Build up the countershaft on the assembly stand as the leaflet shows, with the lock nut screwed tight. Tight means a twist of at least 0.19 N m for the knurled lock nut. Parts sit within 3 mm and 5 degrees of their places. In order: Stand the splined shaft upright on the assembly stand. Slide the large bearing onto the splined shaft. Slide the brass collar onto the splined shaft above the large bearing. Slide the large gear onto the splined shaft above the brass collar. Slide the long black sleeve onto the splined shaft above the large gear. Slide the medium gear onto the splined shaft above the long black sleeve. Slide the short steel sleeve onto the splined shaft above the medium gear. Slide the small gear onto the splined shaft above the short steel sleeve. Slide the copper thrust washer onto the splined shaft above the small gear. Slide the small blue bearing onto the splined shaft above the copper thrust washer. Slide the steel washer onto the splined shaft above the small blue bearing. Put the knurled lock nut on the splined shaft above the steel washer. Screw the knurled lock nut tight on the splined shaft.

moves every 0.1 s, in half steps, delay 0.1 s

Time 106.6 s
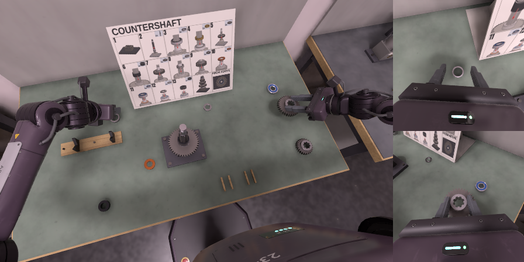C569 R586656343440571538554500584041e659568258 L425667339503586550600500494060e411599230

R421462473500480500500
R421462473500480500500
R424458474501482502500
R426460475501482502500
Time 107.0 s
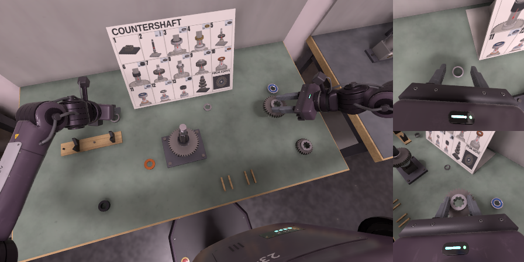C569 R569648338435571528540500592041e658570263 L425667339503586550600500494060e411599230

R428462475502482499500
R428458473502484499500
R427452471501486502500
R429450470501488502500e483502542
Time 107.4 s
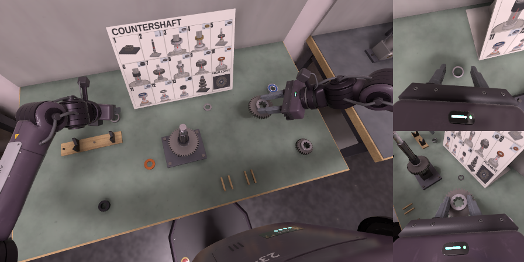C569 R553640332432571520528500596041e655573271 L425667339503586550600500494060e411599230

R430450468501488502500
R430448468501490502500
R433450469500490500500
R435450469500488500500
